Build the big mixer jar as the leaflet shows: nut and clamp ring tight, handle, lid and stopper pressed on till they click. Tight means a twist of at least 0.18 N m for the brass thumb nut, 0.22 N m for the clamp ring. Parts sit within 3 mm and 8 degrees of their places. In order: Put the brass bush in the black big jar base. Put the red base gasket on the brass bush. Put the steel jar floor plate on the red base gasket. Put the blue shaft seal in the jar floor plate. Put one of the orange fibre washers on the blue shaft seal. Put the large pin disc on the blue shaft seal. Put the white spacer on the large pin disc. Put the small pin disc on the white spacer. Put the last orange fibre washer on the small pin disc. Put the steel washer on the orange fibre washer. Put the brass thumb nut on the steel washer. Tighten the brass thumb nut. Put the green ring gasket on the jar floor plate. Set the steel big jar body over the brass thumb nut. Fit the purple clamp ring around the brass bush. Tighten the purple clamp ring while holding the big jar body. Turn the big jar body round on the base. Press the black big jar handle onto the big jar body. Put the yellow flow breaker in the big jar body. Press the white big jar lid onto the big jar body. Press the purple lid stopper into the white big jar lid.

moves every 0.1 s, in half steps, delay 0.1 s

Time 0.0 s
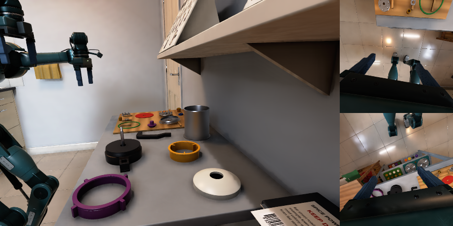C514 R377493415501600500502500600110e350465350 L391521499499600500498500400110e353483561

hold
B502499501
B507495503
B515489505
B522484507
B529479509
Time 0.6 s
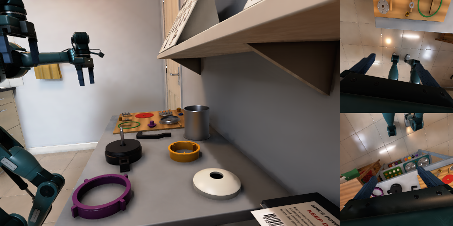C514 R382493413501600500501500600110e354465348 L394521497499600500499500400110e355483560

B535475512
B540472514
B543470515
B546468515
B548466516
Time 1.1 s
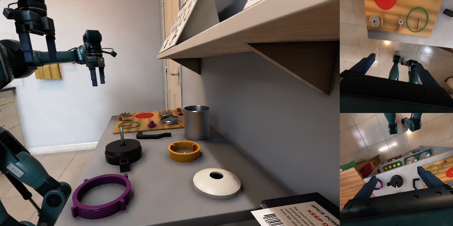C514 R405493403501600500496500600110e379465337 L414521488499600500504500400110e370483549

B550465517
B550465517
B548466516
B545468515
B541471514
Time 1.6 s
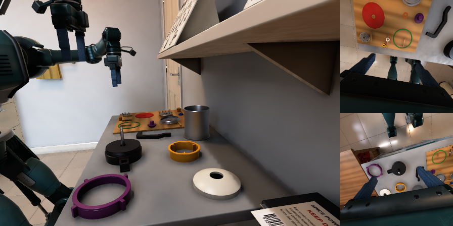C514 R436493391501600500490500599110e414465325 L439521477499600500510501401110e391483535

B537474513
B532478511
B526482509
B519486507
B512491504
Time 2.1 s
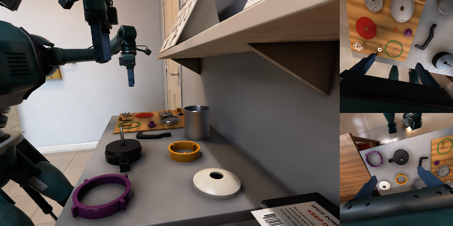C514 R457493385501600501485500599110e439465317 L456521471499600500515501401110e407483526

B505496502
hold
hold
hold
hold
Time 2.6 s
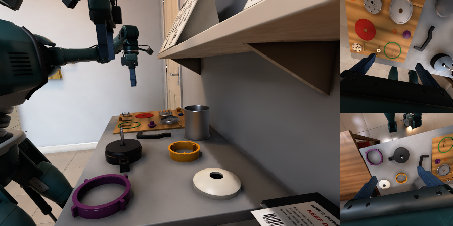C514 R458493385501600500485500599110e443465316 L457521470499600500515500401110e409483525

hold
hold
R500498500e500504502 L500498500e500504498
Re500508504 Le502510498
Re498512506 Le502512498
Re498514506 Le502514496
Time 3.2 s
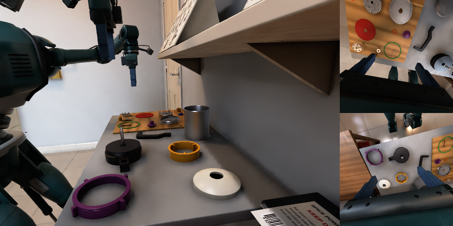C514 R459493385501600501485500599110e443466316 L457521470499600500515500401110e409484524

Re498516508 Le504518496
Re498516510 L500498500e504518496
Re498520510 Le504520494
Re498520512 Le504522494
Re494514510 Le504522494
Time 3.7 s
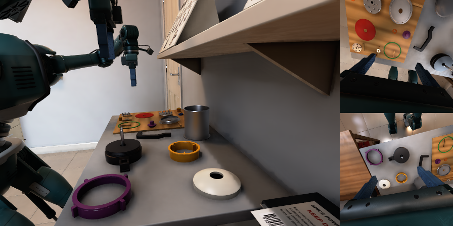C514 R459493385501600501485500599110e443471319 L457521470499600500515501401110e410489523

Re488506508 Le504520494
R502500500e484502506 Le504520492
Re484502508 Le504520492
Re484502506 Le504518494
Re486502504 Le502516494
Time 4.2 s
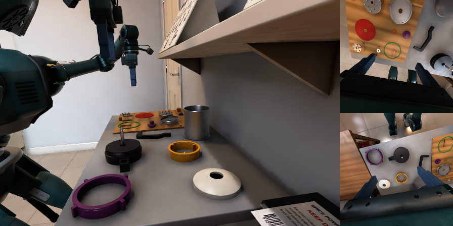C514 R459493385501600501485500599110e440473321 L458521470499600500515500401110e411494521

Re490502504 L498502500e502512496
R500502500e492502504 Le500510498
L500502500
hold
hold
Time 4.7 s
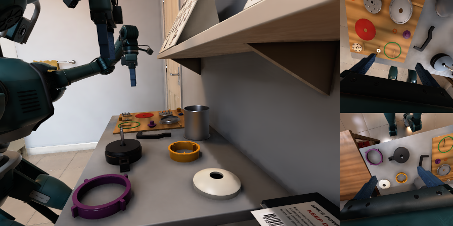C514 R459493385501600501485500599110e437473322 L457521470499600500515501401110e412497520

hold
R500506488500530500500e478482484 L486520514500504496460e474500522
R498512474500558500500e454464468 L468540528500508490460e444498546
R494510470500566500500e448462468 L454554538500512486460e424508558
R496510470500566500500e460476472 L448562544500514486460e418528558
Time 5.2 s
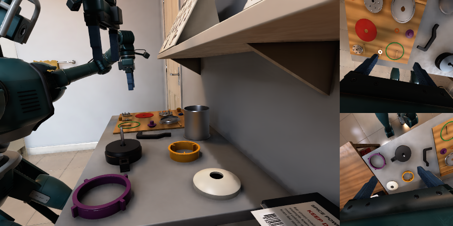C514 R458495381501600500513500599110e432469318 L453527474504600501511500401092e406497525

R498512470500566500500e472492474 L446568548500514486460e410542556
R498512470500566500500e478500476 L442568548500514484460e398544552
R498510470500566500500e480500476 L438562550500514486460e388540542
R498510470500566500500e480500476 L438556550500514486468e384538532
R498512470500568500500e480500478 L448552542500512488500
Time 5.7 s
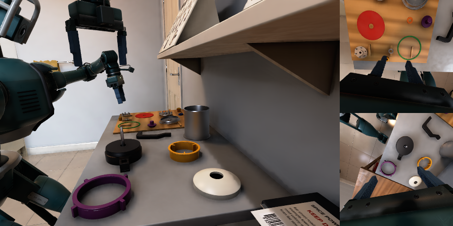C514 R458498373501600501570499571110e424466311 L436545488519598499497499400047e378507540

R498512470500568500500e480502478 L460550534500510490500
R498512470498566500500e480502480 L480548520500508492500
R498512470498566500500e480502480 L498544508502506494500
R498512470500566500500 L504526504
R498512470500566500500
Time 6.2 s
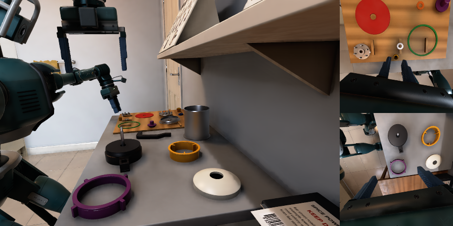C514 R457501364501600500599499514110e418467305 L430558494527596497489500401029e357513542

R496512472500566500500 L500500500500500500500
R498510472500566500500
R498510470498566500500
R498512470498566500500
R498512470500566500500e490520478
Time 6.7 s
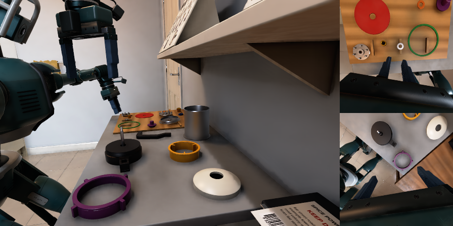C514 R457504357500600500591500458110e413469299 L430558494527596497489500401029e357513542

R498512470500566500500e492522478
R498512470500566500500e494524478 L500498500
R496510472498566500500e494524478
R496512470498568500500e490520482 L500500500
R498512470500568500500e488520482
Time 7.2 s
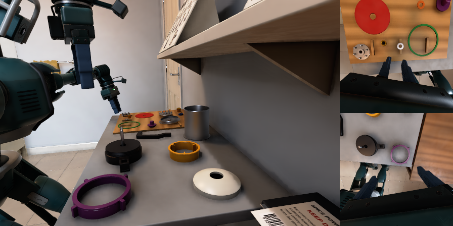C514 R456508348500600500541500409110e411475293 L430558494527596497489500401029e357513542

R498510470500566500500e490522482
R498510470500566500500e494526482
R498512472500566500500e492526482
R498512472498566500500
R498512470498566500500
